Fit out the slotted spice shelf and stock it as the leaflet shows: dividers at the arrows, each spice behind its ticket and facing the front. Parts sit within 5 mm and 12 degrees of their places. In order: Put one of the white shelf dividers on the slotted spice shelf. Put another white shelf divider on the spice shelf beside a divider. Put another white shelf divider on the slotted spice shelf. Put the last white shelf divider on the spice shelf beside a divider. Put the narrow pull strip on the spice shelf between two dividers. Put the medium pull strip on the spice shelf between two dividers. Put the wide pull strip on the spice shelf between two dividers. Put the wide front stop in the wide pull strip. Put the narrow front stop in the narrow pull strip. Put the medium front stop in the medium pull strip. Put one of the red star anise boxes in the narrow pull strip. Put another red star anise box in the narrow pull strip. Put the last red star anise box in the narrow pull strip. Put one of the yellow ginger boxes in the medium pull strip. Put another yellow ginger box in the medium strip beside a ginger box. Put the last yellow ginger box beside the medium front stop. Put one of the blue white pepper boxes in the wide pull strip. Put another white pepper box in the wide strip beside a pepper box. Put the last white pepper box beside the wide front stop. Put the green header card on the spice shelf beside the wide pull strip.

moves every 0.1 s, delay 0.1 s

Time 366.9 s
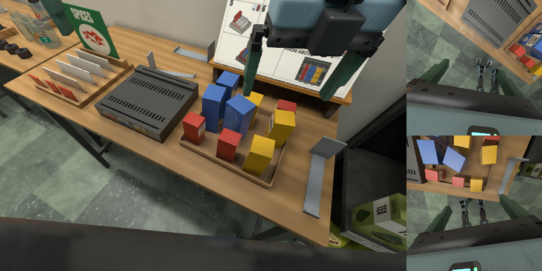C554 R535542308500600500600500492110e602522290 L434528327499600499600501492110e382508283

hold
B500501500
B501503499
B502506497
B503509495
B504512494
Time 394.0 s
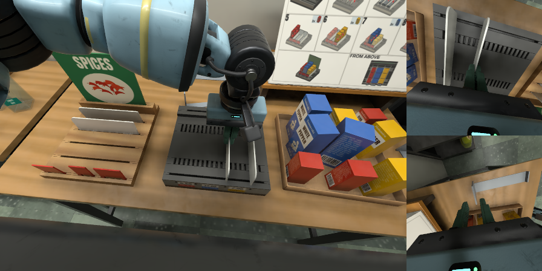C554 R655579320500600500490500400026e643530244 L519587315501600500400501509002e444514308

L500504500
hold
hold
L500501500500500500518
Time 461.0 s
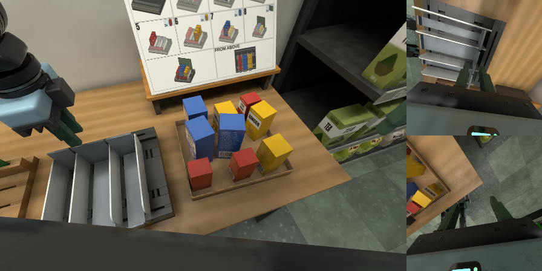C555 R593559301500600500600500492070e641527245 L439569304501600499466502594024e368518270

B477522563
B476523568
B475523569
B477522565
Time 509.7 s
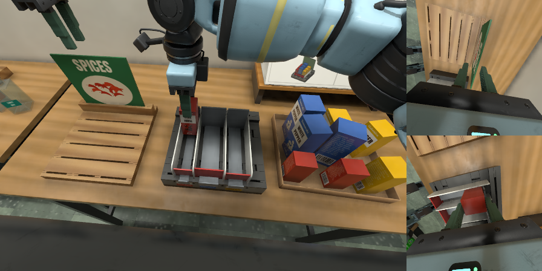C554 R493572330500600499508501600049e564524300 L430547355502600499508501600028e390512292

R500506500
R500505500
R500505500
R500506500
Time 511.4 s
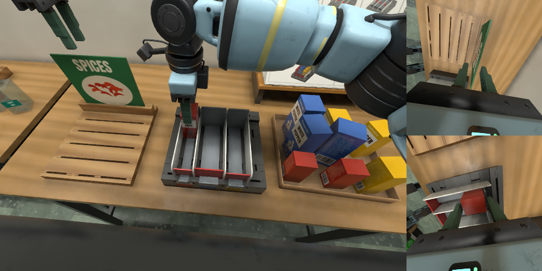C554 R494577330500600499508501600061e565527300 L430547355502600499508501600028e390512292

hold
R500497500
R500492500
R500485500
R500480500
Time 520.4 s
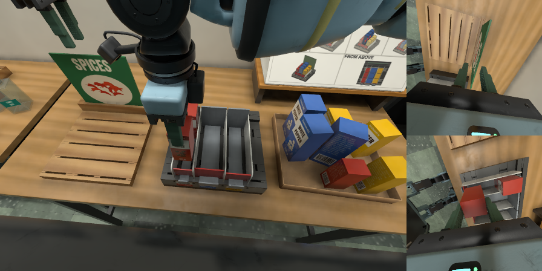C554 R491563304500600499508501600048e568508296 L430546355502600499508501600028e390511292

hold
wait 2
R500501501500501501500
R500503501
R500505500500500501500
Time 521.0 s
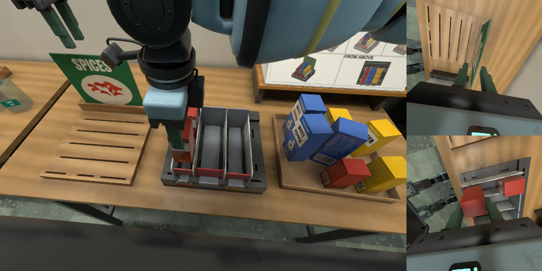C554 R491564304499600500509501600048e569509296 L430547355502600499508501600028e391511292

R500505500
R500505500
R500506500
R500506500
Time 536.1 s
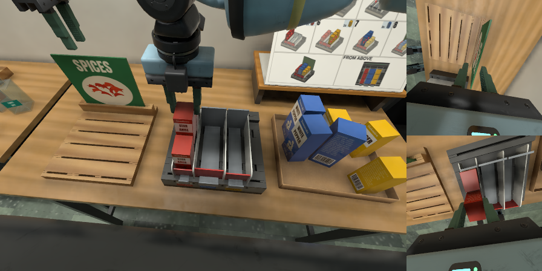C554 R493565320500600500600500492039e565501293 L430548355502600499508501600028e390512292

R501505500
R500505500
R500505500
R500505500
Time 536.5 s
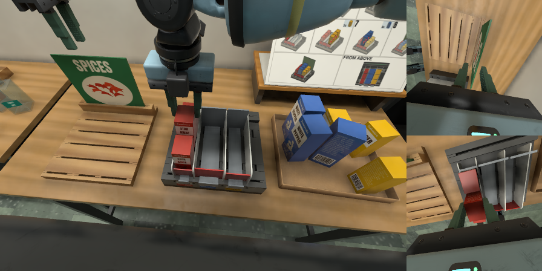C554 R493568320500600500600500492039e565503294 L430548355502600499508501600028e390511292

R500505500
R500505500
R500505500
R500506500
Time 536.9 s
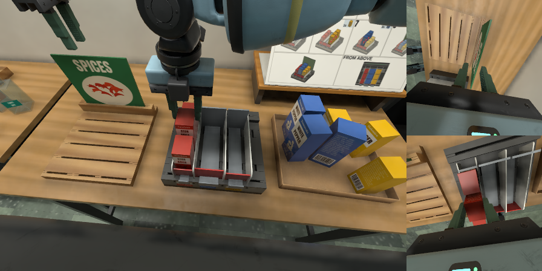C554 R493570320500600500600500492039e565504294 L430548355502600499508501600028e390512292

R500506499
R500505500
R500505500
R500505500
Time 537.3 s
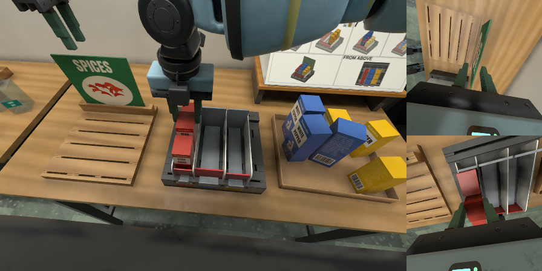C554 R493572320500600500600500492039e565505295 L430548355502600499508501600028e390511292

R500505500e498499499
R500506501
R500505500
R500505500
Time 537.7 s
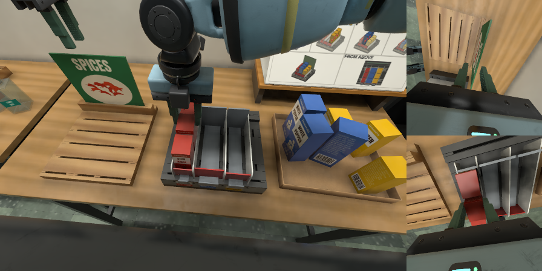C554 R493574320500600500600500492039e565505294 L430547355502600499508501600028e391511292

R500506500
R500505500
R500505500
hold
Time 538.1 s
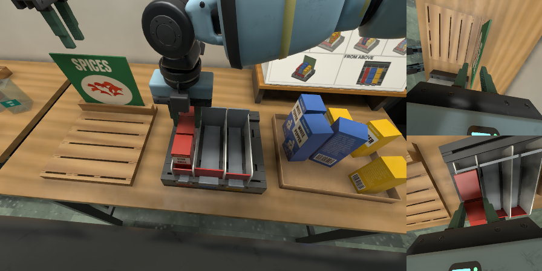C554 R493576320500600500600500492039e564506295 L430547355502600499508501600028e391511292

hold
R500500500
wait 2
R500501500
R500502500
hold
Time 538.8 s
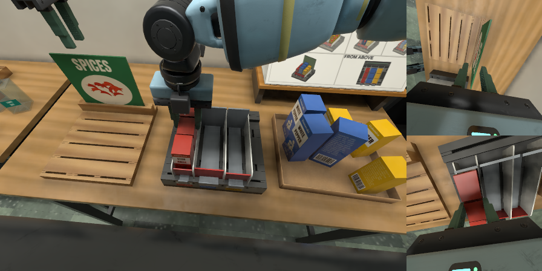C554 R493577320500600500600500492039e564506295 L430547355502600499508501600028e391511292

R500501500
hold
hold
R500501500500500500515
R500501500500500500512
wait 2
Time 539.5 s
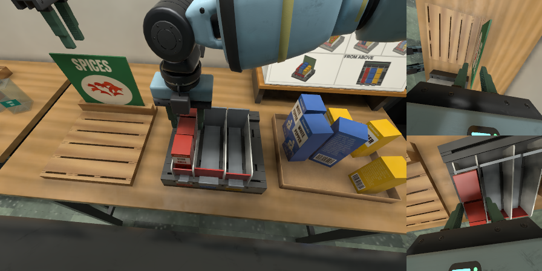C554 R493578320500600500600500492051e564507295 L430547355502600499508501600028e391511292

R500498500
R500493500
R500487500
R500481500
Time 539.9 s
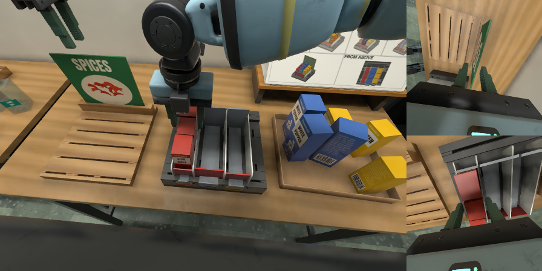C554 R493576320500600500600500492051e564506295 L430547355502600499508501600028e391511292

R500480500
R500484500
R500491500
hold
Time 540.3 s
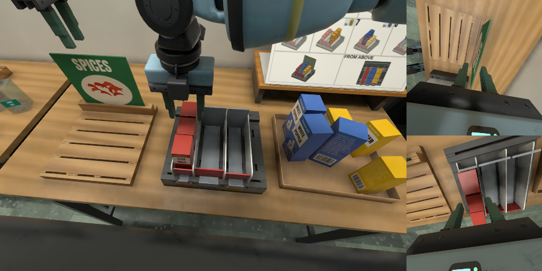C554 R493568320500600500600500492051e565503294 L430547355502600499508501600028e391511292

R500499500
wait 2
R505497501
R510494502e508493497
R518490503
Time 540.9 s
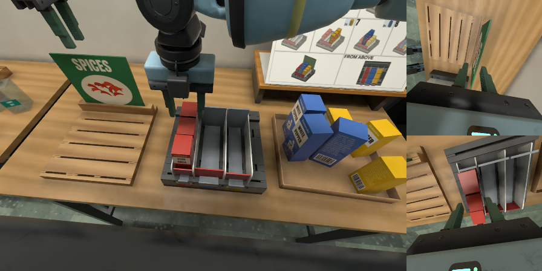C554 R494567320500600500600500492051e566502294 L430547355502600499508501600028e391511292

R525487504500500500504
R535489505
R543492505
R548495506e540497490
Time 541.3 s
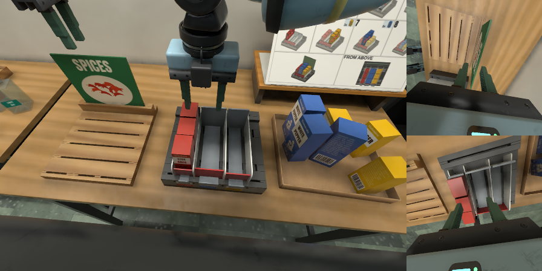C554 R505563322500600501600500492055e576500292 L430547355502600499508501600028e391511292

R549498507
R549500506
R550501506
R550500506500500499505e535504484
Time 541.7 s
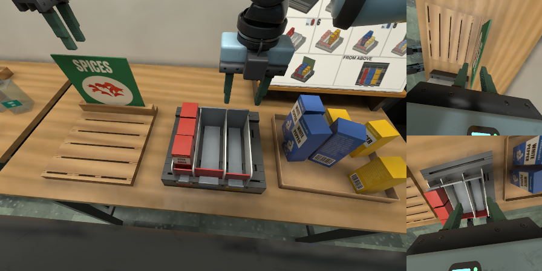C554 R526562325500600501600500492055e594501287 L430548355502600499508501600028e390512292

R549501506500500499503
R549500506
R550500506e530506481
R550500507500501500500
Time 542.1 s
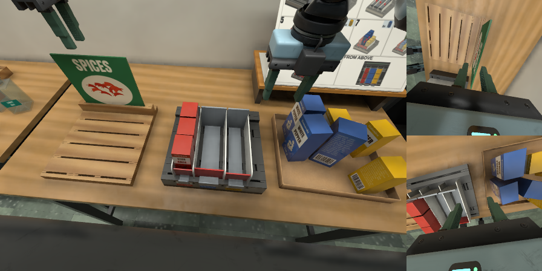C554 R548562327500600501600500492058e609504279 L430547355502600499508501600028e391511292

R550500507500501500503
R550500506e523507482
R550500506
R550500507
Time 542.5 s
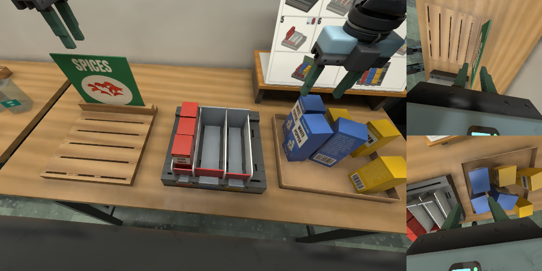C554 R570562330500600500600500491061e621507271 L430547355502600499508501600028e390511292

R547503506500500500503
R540510505e512508489
R530520504500500499500
R517526503
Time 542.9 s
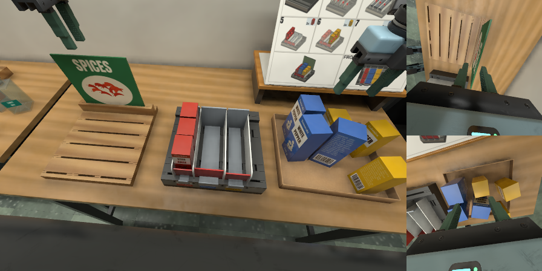C554 R591564333499600500600501491064e628511264 L430547355502600499508501600028e390511292

R505528501
R500527500
R500525500
R500524500
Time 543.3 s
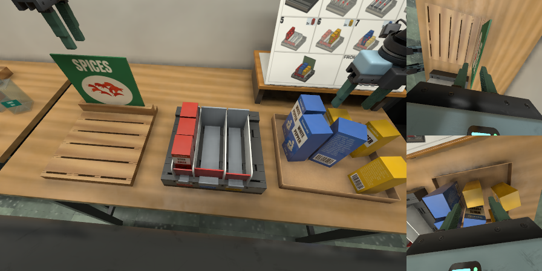C554 R595576333500600500600500491064e630516264 L430547355502600499508501600028e390511292

R499523500e500505502
R499519500
R500513500
hold
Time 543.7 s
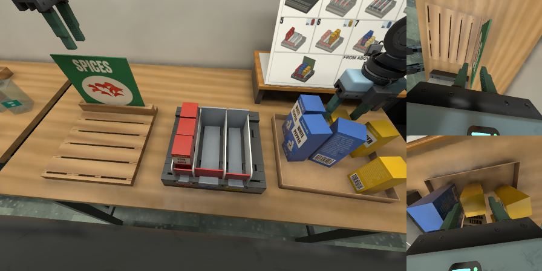C554 R595586333500600500600500491064e630520265 L430547355502600499508501600028e390511292

R500502500
hold
R500500500500500500480
hold
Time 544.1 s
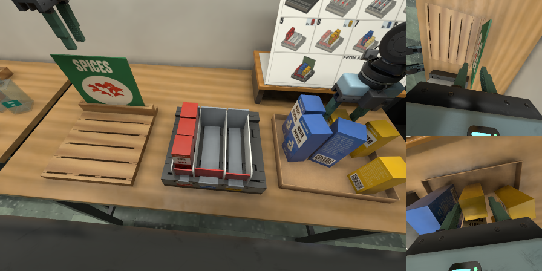C554 R595588333500600500600500491064e630521265 L430548355502600499508501600028e390511292

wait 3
R500500500500500500494
hold
hold
R500494500
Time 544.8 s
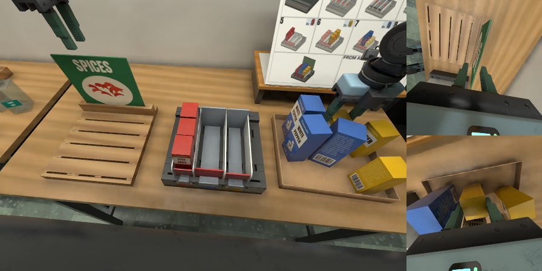C554 R595587333500600500600500491049e630521265 L430548355502600499508501600028e390511292

R500487500
R500479500
R500472499
R500463500e498485497
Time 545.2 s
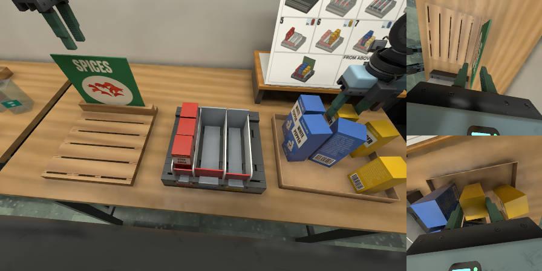C554 R595581333500600500600500491049e630519265 L430548355502600499508501600028e390511292

R500456500
R499452501
R499452500e493481499
R497452500500498500500
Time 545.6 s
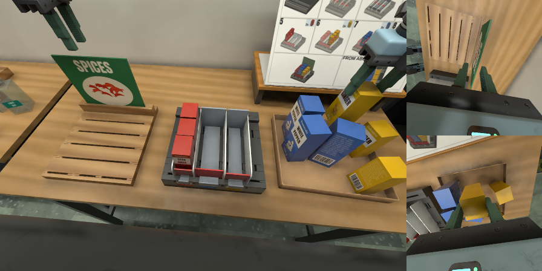C554 R595562333500600501600500491049e629513264 L430548356502600499508501600028e390512292

R493456499500496500500
R484472499500490500500
R476490498500485500500
R473499498500483500500e491494508
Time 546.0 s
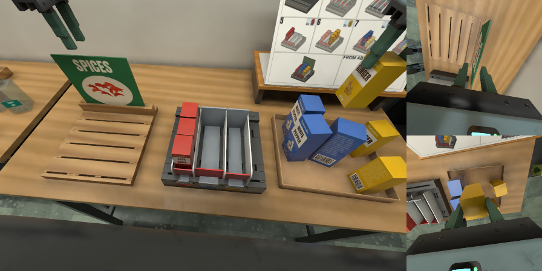C554 R590546333500600501600500503049e626505264 L430547355502600499508501600028e390511292

R473500498500482500500
R472499497500482500500
R473500497500483500500
R473500498500483500500
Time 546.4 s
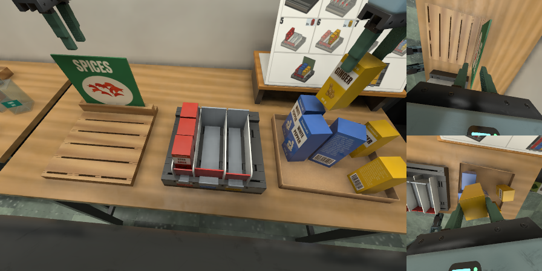C554 R578546332500600501596500529049e622504268 L430548355502600499508501600028e390512292

R473500498500482500500
R473500497500482500500e488496509
R473499497500483501500
R472499498500483501500
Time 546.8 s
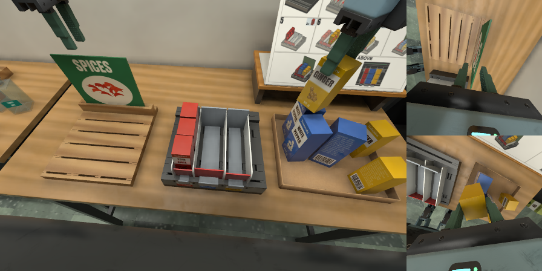C554 R566546330500600501584499554049e617502272 L430547355501600499508501600028e390511292

R472500498500482500500
R473500498500482500500
R473500499500483500500e484496510
R473500499500483500500
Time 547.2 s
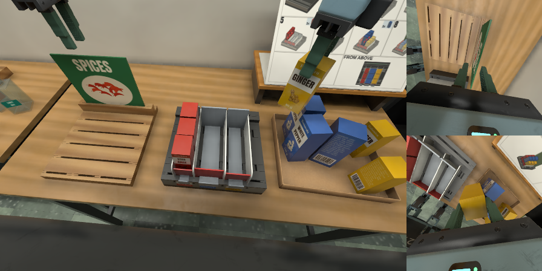C554 R554545329500600500566500575049e611502277 L430547355502600499508501600028e390511292

R473499498500483500500
R473500497500483500500
R473500498500482500500
R473499498500482500500e482498509
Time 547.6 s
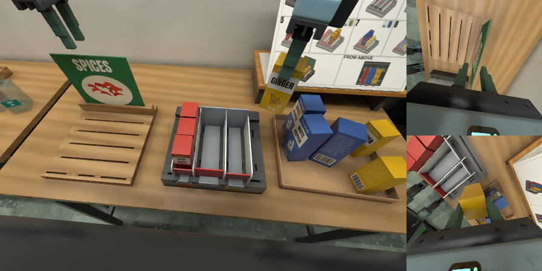C554 R541545328500600500544500590049e604501282 L430547355501600499508501600028e390511292

R473500497500483500500
R473501497500483500500
R475503498500484500500
R481511498500488500500
